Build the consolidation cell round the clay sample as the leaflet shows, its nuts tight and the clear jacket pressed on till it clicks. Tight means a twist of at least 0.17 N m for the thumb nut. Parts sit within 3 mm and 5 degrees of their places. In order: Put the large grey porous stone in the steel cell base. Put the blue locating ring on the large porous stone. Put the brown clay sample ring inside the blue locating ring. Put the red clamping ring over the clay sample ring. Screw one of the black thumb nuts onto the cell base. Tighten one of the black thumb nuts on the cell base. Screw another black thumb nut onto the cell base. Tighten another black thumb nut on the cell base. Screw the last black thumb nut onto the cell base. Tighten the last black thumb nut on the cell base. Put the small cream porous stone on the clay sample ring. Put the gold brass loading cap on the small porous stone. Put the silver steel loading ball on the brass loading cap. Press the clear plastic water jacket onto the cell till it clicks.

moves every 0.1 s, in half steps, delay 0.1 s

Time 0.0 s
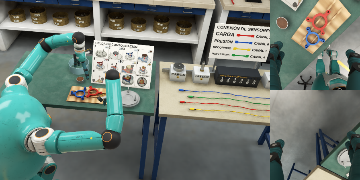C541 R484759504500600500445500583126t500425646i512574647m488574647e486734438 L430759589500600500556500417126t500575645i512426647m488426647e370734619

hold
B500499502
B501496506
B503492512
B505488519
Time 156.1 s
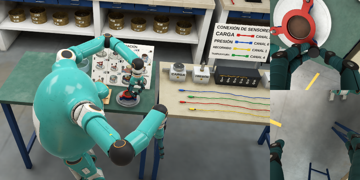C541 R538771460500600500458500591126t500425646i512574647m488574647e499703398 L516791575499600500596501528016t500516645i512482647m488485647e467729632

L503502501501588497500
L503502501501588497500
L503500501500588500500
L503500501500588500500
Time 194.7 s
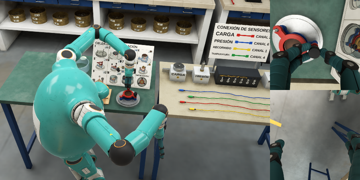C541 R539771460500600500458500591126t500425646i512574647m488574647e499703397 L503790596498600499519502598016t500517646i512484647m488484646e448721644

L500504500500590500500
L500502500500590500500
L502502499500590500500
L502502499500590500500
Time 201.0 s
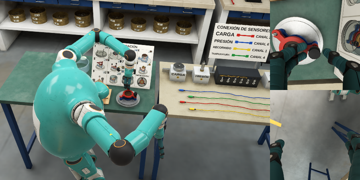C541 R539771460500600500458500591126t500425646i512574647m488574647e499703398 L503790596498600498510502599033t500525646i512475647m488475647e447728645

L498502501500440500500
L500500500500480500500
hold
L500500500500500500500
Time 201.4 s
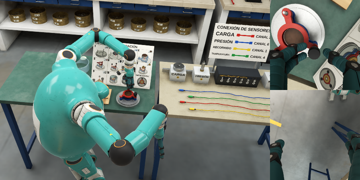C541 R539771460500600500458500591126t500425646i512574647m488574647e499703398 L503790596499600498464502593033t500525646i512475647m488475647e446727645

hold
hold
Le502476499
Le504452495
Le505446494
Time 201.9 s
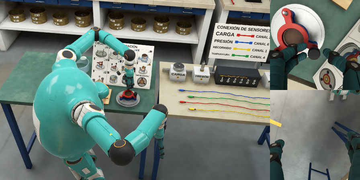C541 R539771460500600500458500591126t500425646i512574647m488574647e499703398 L503790596499600498464502593033t500525646i512475647m488475647e447726645

Le506448491
Le505450489
Le505448487
Le507452485
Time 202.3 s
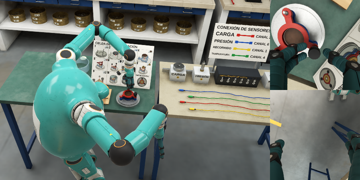C541 R539771460500600500458500591126t500425646i512574647m488574647e499703397 L503790596499600498464502593033t500525646i512475647m488475647e448714643

Le509454484
Le506460484
hold
hold
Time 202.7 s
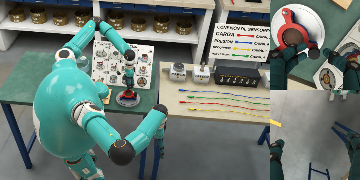C541 R539771460500600500458500591126t500425646i512574647m488574647e499703398 L503790596499600498464502593033t500525646i512475647m488475647e449704640

hold
hold
hold
L500496500t500494500i500505500m500505500
L503494501
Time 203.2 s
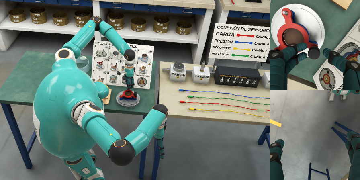C541 R539771460500600500458500591126t500425646i512574647m488574647e499703397 L503790596499600498464502593033t500525646i512475647m488475647e449704640

Lt500494500i500505500m500505500
L500498500t500494500i500505500m500505500
Lt500494500i500505500m500505500
L500500500t500499500i500505500m500505500
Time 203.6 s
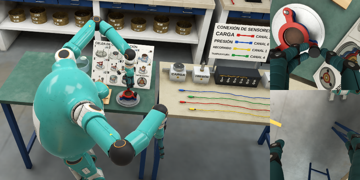C541 R539771460500600500458500591126t500425646i512574647m488574647e499703397 L503790596499600498464502593021t500519646i512481647m488480647e449703640

Lt500500499i500501500m500506500
Lt500495498i500502499m500502499
Lt500490497i500504498m500503498
Lt500489497i500505498m500503498
L500500500500506500500t500492498i500504499
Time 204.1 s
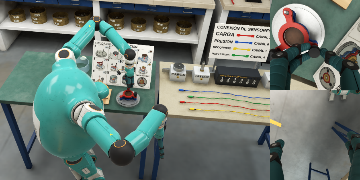C541 R539771460500600500458500591126t500425646i512574647m488574647e499703397 L503790596499600498464502593017t500517646i512483647m488483647e449703640

L502500499500538500500i500505499
L502500499500572500500
L502502499500588500500
L502502499500590500500
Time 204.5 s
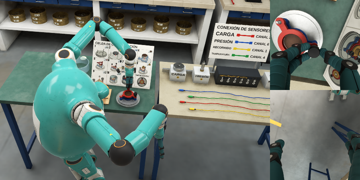C541 R539771460500600500458500591126t500425646i512574647m488574647e499703397 L503790596498600498499502600017t500517646i512482647m488483647e449704640

L502502499500590500500i500506498
L502502499500590500500t500492497m500505499
L502502499500590500500t500491496i500507497m500506498
L502502499500590500500
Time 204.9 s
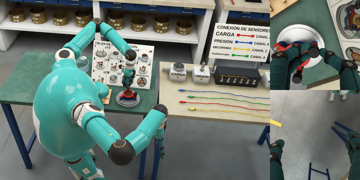C541 R539771460500600500458500591126t500425646i512574647m488574647e499703397 L504790596497600500562502578017t500517646i512483647m488483647e450707640

L501502497500590500500i500507498
L501500497500592500500t500492497
L501500497500592500500
L501502497500590500500
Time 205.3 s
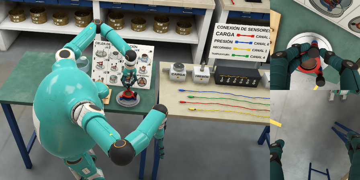C541 R539771460500600500458500591126t500425646i512574647m488574647e499703397 L504790595497600501598502521016t500516645i512482647m488484646e451709641

L502502499500590500500
L500502500499590498500
L499500498499590498500
L500500500500590500500
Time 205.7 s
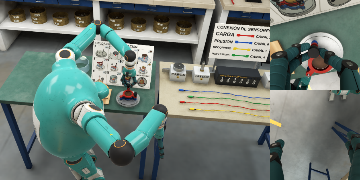C541 R538771460500600500458500591126t500425646i512574647m488574647e499703397 L504790595499600502589502455016t500516645i512482647m488483646e450711641

L500502500500590500500
L500502500500590500500
L500500500500590500500
L500500500499592498500
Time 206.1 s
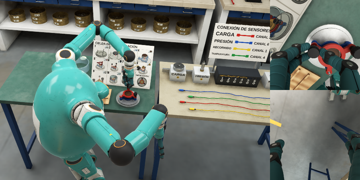C541 R538771460500600500458500591126t500425646i512574647m488574647e499703397 L503790595500600502541502409016t500516645i512482647m488483646e450712642

L500502500499592498500
L500502500500590500500
L500500500500590500500
L501500502500590500500
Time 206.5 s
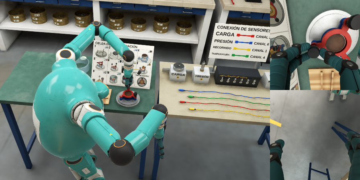C541 R538771460500600500458500591126t500425646i512574647m488574647e499703397 L503790595502600501474502403016t500516645i512483647m488483646e448714643

L501502502500590500500
L501502502500590500500
L501500502499592498500
L503500501499590498500
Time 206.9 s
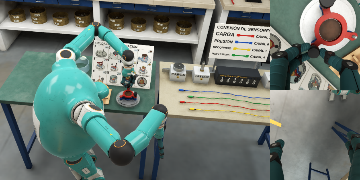C541 R538771460500600500458500591126t500425646i512574647m488574647e499703397 L502790595502600500419502442016t500516646i512483647m488484646e447715644

L503502501500590500500
L503502501500590500500
L503500501500590500500
L503500501500588500500
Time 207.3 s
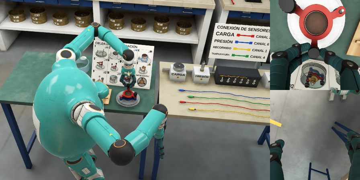C541 R538771460500600500458500591126t500425646i512574647m488574647e499703397 L502790596502600498400502505016t500517646i512483647m488484646e446717645

L502500499500560500500
L502500499500524500500
hold
hold
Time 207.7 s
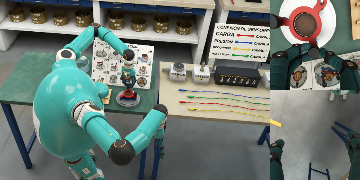C541 R538771460500600500458500591126t500425646i512574647m488574647e499703397 L503790596501600498408502540016t500517646i512483647m488484646e446718645

L501502497500456500500t500495498i500504498m500503499
L501502497500412500500t500499500i500501500m500501500e502494499
L501502497498396501500t500501500i500499500m500499500
L501502497498396501500t500502500i500497500m500497500
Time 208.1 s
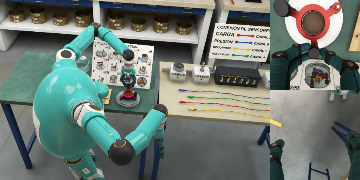C541 R538771460500600500458500591126t500425646i512574647m488574647e499703397 L503790596502600499400502500017t500518646i512483646m488484646e446717644

L501502497500396500500t500503500i500496500m500496500
L501500497502396499500t500506500i500493500m500494500e505492497
L501498497500396500500t500506499m500494500
L502498499500396500500m500496500
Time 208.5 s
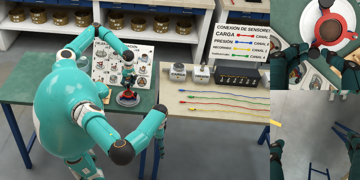C541 R539771460500600500458500591126t500425646i512574647m488574647e499703397 L503790595503600500429502429027t500522646i512478647m488479647e447717644

L503500501500396500500t500502500
L503500501500396500500t500501500e507494495
L502500499500396500500
L503498498500396500500
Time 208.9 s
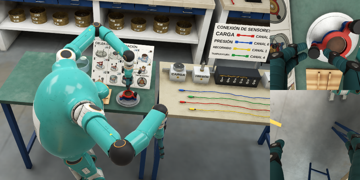C541 R539771460500600500458500591126t500425646i512574647m488574647e499703397 L503790595502600502500502400033t500526645i512476647m488476647e448716643

L503500501500396500500
L504500502500396500500e505494497
L502500503500396500500
L501500502500394500500
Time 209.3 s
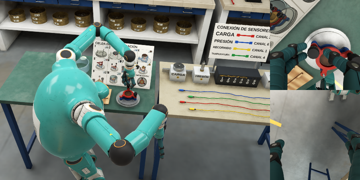C541 R539771460500600500458500591126t500425646i512574647m488574647e499703397 L504790595500600502571501429033t500526645i512475647m488476647e449715643

L500502500500396500500
L501500502500396500500
L499500503500396500500e502492499
L499500503500396500500
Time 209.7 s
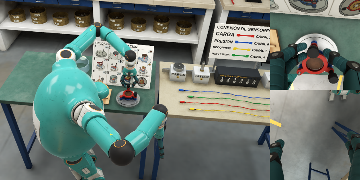C541 R539771460500600500458500591126t500425646i512574647m488574647e499703397 L504790595498600502600502501033t500526645i512475647m488476647e450715642

L499500503500396500500
L499498503500396500500
L498500501500396500500
L498502501500396500500e497492499
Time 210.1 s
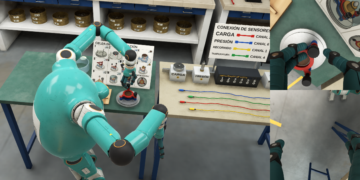C541 R539771460500600500458500591126t500425646i512574647m488574647e499703398 L504790596498600500570501571033t500526645i512475647m488476647e449714643

L497502502500396500500
L498500501500396500500
L497500499498396501500
L497500499500402500500
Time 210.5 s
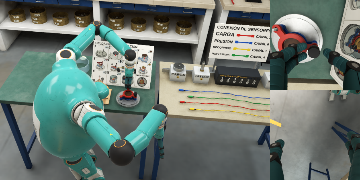C541 R539771460500600500458500591126t500425646i512574647m488574647e499703398 L503790596498600498499502600033t500526645i512475647m488476647e448713643

L497500499500440500500e497492499
L500500500500480500500
hold
L500500500
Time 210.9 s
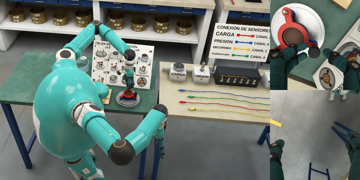C541 R539771460500600500458500591126t500425646i512574647m488574647e499703398 L503790596499600498463502593033t500526645i512475647m488476647e448712643

L500500500500500500500t500496500i500504500m500504500
L500498500t500495500i500505500m500505500
Li500505500
Lt500495500i500505500m500505500
Lt500495500i500505500m500505500
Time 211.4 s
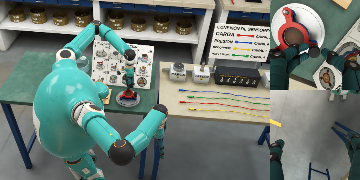C541 R539771460500600500458500591126t500425646i512574647m488574647e499703398 L503790596499600498463502593024t500521645i512480647m488480647e448712643

Lt500495500i500505500m500505500
Lt500498500i500502500m500505500
Li500502499m500501499
Lt500495498i500504498m500503498
Lt500493497i500506498m500504498
Lt500494498i500504499m500504499
Li500505499
hold
hold
Lt500494498
Li500505498m500504499
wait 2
L500500500500520500500t500493498
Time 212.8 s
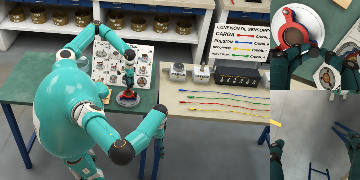C541 R539771460500600500458500591126t500425646i512574647m488574647e499703398 L503790596499600498464502593017t500518645i512483647m488484647e448712643

L501500502500554500500
L503502501500578500500i500506498m500505498
L502502499500586500500
L502502499500588500500
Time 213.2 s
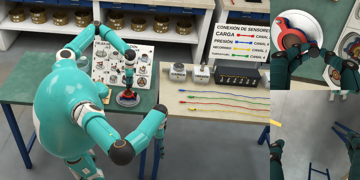C541 R539771460500600500458500591126t500425646i512574647m488574647e499703398 L503790596498600498497502600017t500517645i512483647m488484647e448713643

L503502501500588500500m500504499
L502502499500586500500t500495498i500505499m500503499
L502502499500586500500t500494498i500506499m500504499
L502502499500588500500i500507498m500505498
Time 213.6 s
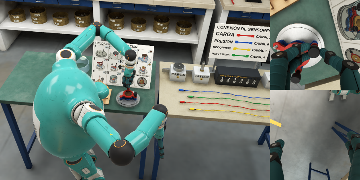C541 R538771460500600500458500591126t500425646i512574647m488574647e499703398 L504790596498600499559502581017t500517645i512483647m488484646e449715643

L502502499500588500500t500493497
L502502499500588500500
L502502499500586500500
L500500500502586499500t500494498
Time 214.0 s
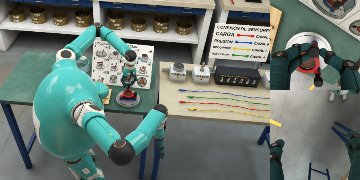C541 R538771460500600500458500591126t500425646i512574647m488574647e499703398 L504790595498600501596502527016t500517645i512483647m488484646e450716643

L500500500502588499500
L500502500500588500500
L502502499500586500500
L500500500500586500500
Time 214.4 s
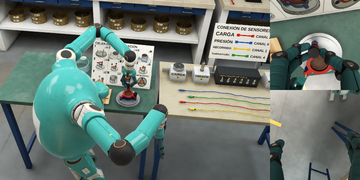C541 R538771460500600500458500591126t500425646i512574647m488574647e499703398 L504790595499600503593502463016t500517645i512483647m488484646e450717643

L500500500499588498500
L500502500499588498500
L500502500500586500500
L500500500500586500500
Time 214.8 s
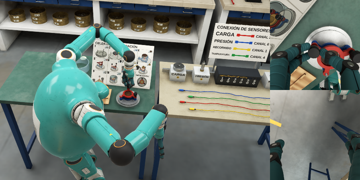C541 R538771460500600500458500591126t500425646i512574647m488574647e499703398 L503790595501600503551502414016t500517645i512483647m488484646e449718644

L500500500500588500500
L500502500500588500500
L501502502500588500500
L501502502500588500500
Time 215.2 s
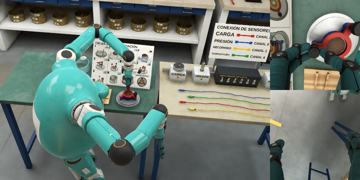C541 R538771460500600500458500591126t500425646i512574647m488574647e499703398 L503790595502600502488502401016t500517645i512483647m488484646e448719644

L500500500500586500500
L500500500500586500500
L501502502498588501500
L501502502498588501500
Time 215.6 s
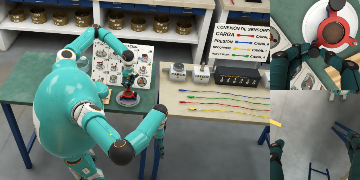C541 R538771460500600500458500591126t500425646i512574647m488574647e499703398 L502790595503600500430502429016t500517645i512483647m488484646e447720645

L501500502500588500500
L500500500500586500500
L500502500500586500500
L501502502500588500500
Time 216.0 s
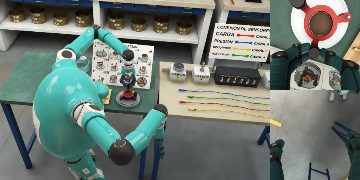C541 R538771460500600500458500591126t500425646i512574647m488574647e499703398 L502790596502600498401502487016t500517645i512483646m488484646e446721645

L503502501500584500500
L502502499500554500500
L500502500500520500500
hold
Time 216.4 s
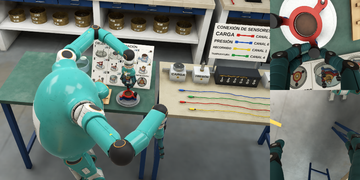C541 R538771460500600500458500591126t500425646i512574647m488574647e499703398 L503790596501600498409502541016t500518645i512483646m488485646e446722645

hold
L500502500500456500500t500496499i500503499m500502500
L501502497500412500500t500499500i500501500m500501500e499494498
L501502497500396500500t500501500i500499500m500499500
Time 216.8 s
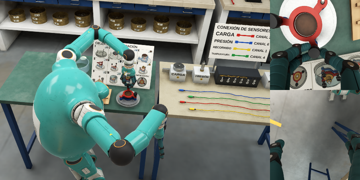C541 R538771460500600500458500591126t500425646i512574647m488574647e499703398 L503790596501600498405502531017t500518645i512483646m488484646e446723645

L501502497500394500500t500503500i500497500m500497500
L501504497500394500500t500503500i500495500m500496500
L502500499500394500500t500506500i500493500m500494500
L502498499500394500500m500494500e506494498
